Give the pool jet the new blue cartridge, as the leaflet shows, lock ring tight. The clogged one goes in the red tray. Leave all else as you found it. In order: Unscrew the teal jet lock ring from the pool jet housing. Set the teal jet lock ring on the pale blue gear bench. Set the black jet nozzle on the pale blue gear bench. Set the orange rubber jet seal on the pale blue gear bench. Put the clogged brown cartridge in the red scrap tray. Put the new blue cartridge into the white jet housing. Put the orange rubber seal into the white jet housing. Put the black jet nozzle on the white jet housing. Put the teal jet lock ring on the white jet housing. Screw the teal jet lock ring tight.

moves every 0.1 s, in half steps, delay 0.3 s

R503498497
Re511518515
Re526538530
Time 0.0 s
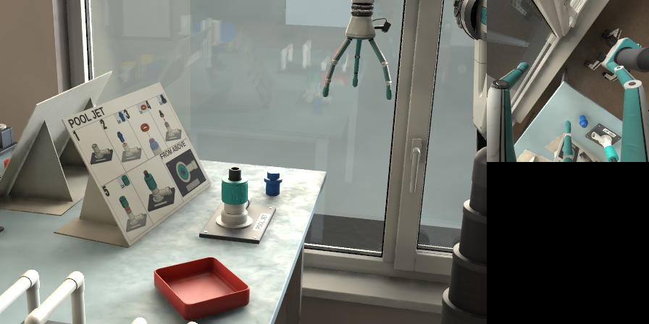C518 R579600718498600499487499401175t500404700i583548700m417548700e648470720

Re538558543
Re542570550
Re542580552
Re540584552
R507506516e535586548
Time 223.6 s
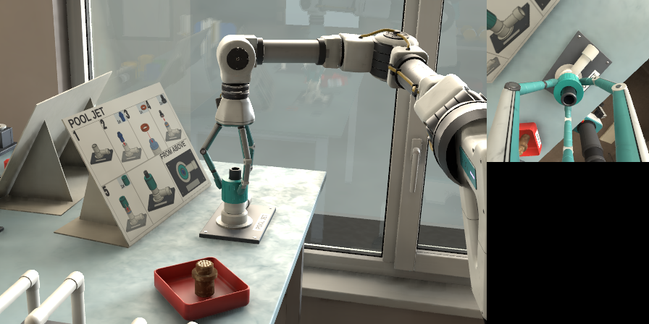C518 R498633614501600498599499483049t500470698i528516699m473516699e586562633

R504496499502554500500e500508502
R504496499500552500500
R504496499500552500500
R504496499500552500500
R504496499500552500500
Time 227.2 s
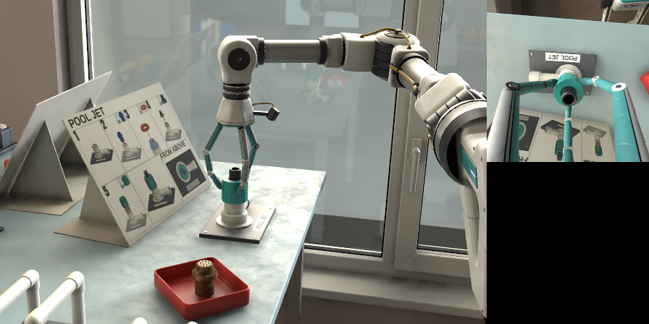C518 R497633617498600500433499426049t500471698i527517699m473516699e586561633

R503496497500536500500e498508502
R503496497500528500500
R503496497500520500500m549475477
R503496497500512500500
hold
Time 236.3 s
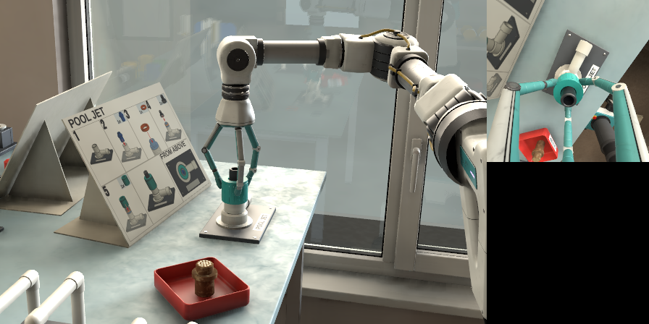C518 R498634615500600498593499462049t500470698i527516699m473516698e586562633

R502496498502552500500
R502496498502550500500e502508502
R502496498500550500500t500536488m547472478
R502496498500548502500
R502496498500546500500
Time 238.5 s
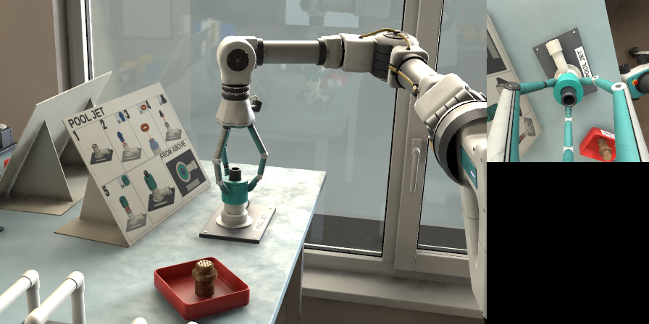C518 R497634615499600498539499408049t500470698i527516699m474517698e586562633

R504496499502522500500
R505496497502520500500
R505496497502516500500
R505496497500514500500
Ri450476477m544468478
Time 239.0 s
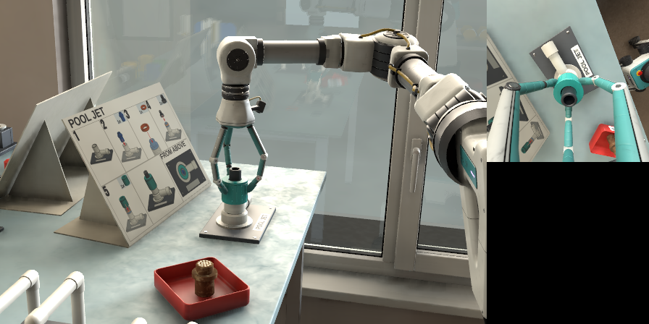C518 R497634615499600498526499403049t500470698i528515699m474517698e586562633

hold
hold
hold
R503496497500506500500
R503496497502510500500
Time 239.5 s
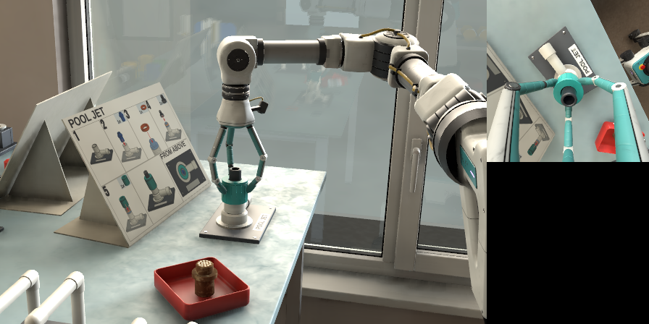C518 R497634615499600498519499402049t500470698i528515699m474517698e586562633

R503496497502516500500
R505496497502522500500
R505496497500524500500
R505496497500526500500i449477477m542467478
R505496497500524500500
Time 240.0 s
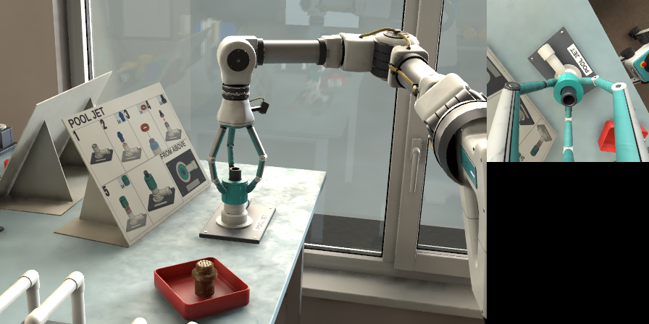C518 R497634616499600499514499401049t500470698i528515699m474517698e586562633

R505496497500520500500i447481476m540464478
R507496497i445482476m538463478
Ri444484477m536462479
R507496497500508500500
Ri443485476m536460478
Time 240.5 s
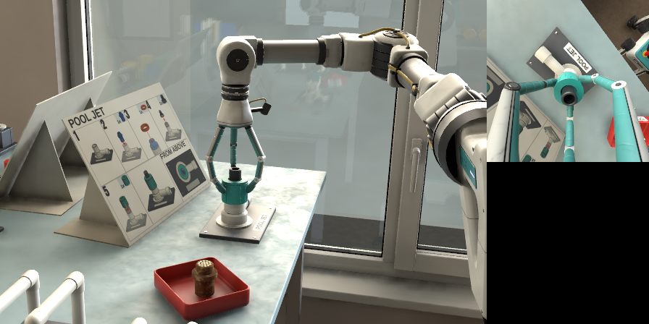C518 R496634616498600499502499400049t500470698i531512699m478519698e586561633

hold
Rt501535488i443486476m535459478
Rt501527492i457483484m532472485
Rt500509498i484496497m510489497
Rt500499500i500501500m499500500
Rt500499500i500501500m498500500
Rt500499500i501502500m499500500
Rt500499500i502502500m499500500
Rt500495500i505504500m495501500
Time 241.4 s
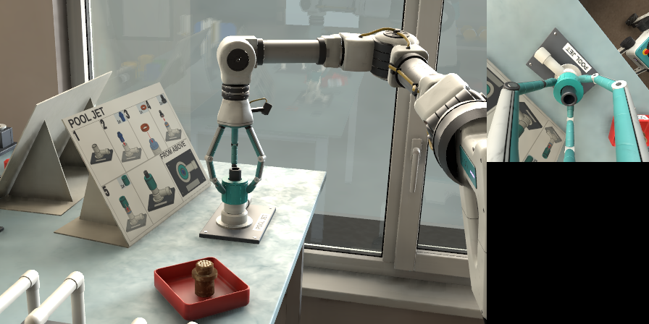C518 R497634616498600499499499400054t500467698i532512699m475522698e586561633

Rt500487501i508508501m486503501
Rt500482501i511510501m482505501
Rt500482500i513511500m483506500
Rt500484500i514510500m485507500
Rt500484501i515510500m485507500
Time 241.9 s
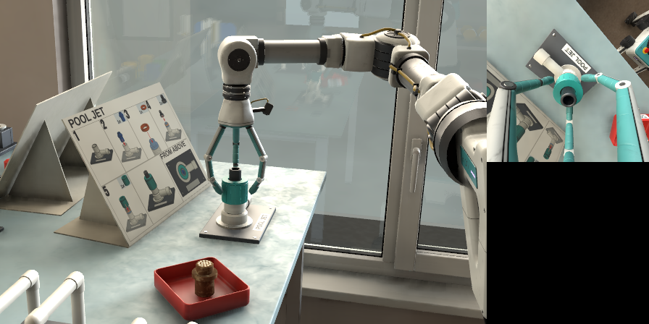C518 R497634616498600499498499400080t500453699i541521700m461525700e586561633

Rt500484501i515509500m485508500
Rt500484500i515509500m485508500
Rt500484500i514509500m485508500
Rt500484500i514509500m485508500
Rt500484500i514508500m486508500
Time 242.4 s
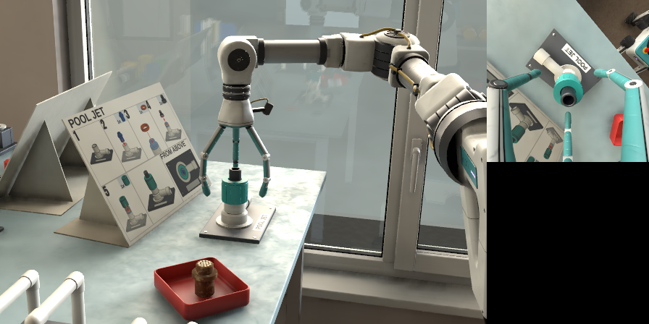C518 R497634616498600499498499400130t500428700i562535700m439536700e586561633

hold
hold
hold
hold
hold
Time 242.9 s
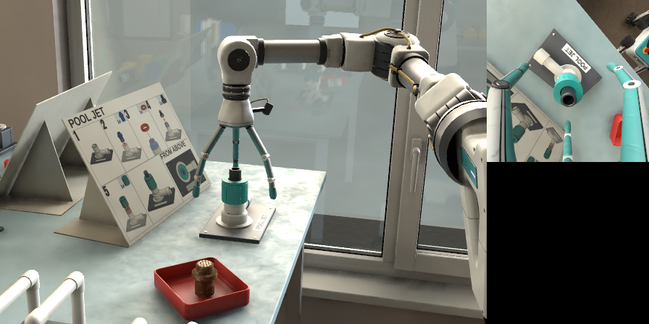C518 R497634616498600499498499400175t500404700i584548700m417548700e586561633

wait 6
R502496498
R502490498
R502480498
R501466496
R501454496e496498499
R501440496
R502430498
R502418498
R505412495
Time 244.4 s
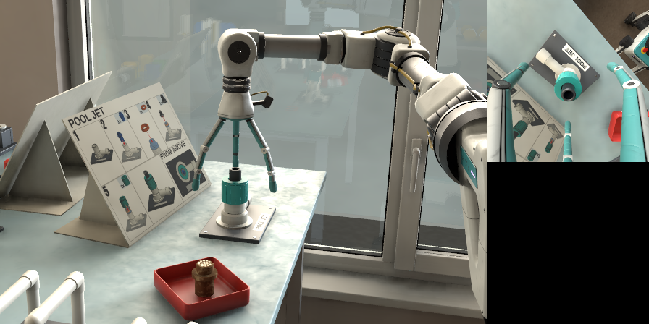C518 R497628616498600499498499400175t500404700i584548700m417548700e586561633

R513410488
R523414480
R537428471
R551442462
R563456454
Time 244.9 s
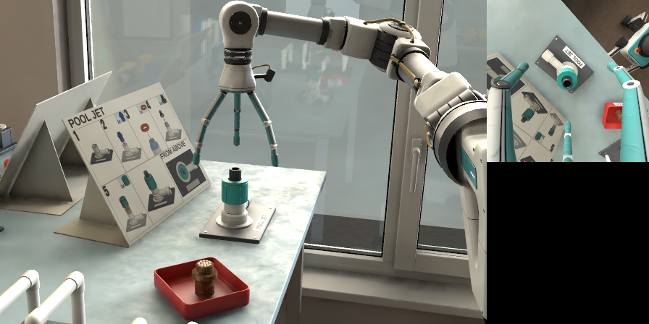C518 R498613615498600499498499400175t500404700i584548700m417548700e585557632

R570466452
R570472450
R566476451
R559480455
R551484462
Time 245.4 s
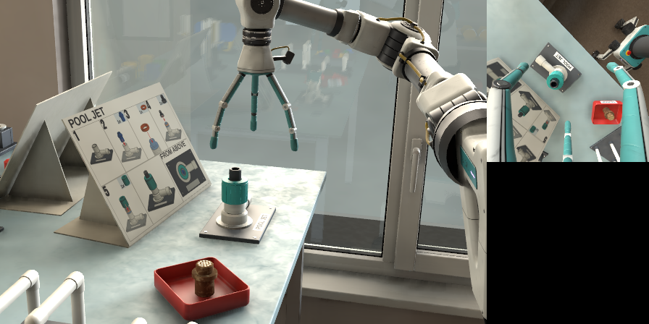C518 R510603607498600499498499400175t500404700i584548700m417548700e592558633

R541488470
R531490478
R519492486
hold
hold
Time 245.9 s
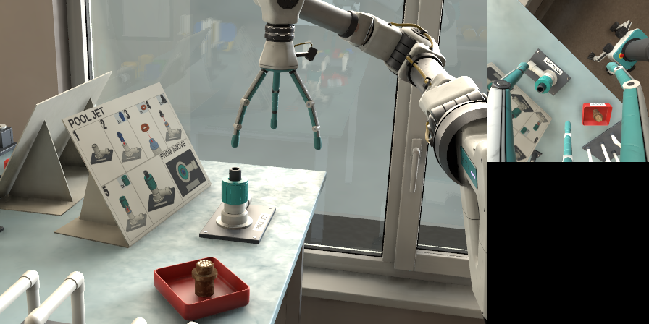C518 R519600600498600499498499400175t500404700i584548700m417548700e595560634

hold
hold
hold
hold
hold
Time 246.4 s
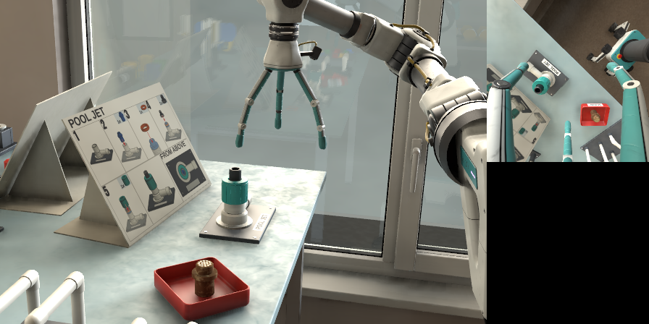C518 R520599599498600499498499400175t500404700i584548700m417548700e596561634

hold
hold
hold
hold
hold
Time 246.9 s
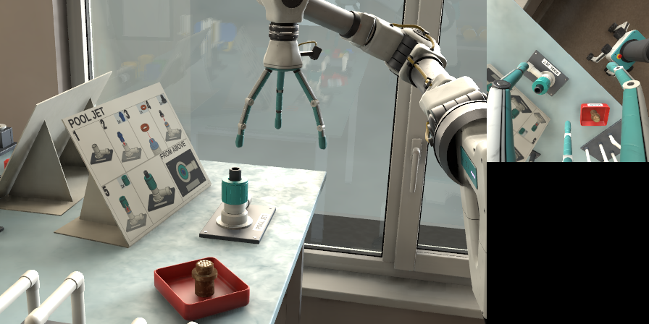C518 R520599599498600499498499400175t500404700i584548700m417548700e596561634

done
